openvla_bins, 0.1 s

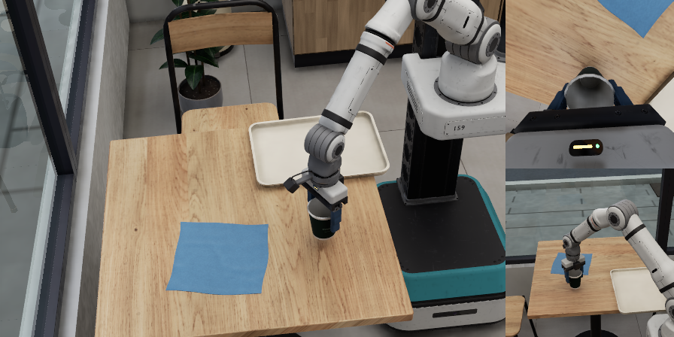R 166 112 1855, 5 74 67, -57 -53 63, 70. Camera 1421, -6 -74 -67

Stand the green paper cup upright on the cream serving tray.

123 115 139 128 131 132 159
